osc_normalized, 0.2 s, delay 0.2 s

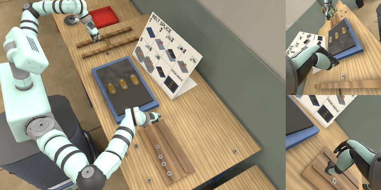R 537 -314 931, 0 0 -100, 100 6 0, 19, tips 13 17 90, 14 62 91, 6 36 62. L 470 270 1004, -1 1 -100, -42 91 1, 0, tips 11 -40 102, 18 -37 104, 3 -41 105. Base. Camera 290 -717 1887, 25 50 -83, 90 -44 0

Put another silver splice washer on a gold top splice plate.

[-0.053, -0.271, -0.007, 0.004, -0.001, -0.023, 0.53, 0.000, 0.000, 0.000, 0.000, 0.000, 0.000, 0.000, 0.000, 0.000, 0.000, 0.000, 0.000, 0.000, 0.000, 0.000, 1.00, 0.000, 0.000, 0.000, 0.000, 0.000, 0.000, 0.000, 0.000, 0.000, 0.000, 0.000, 0.000]
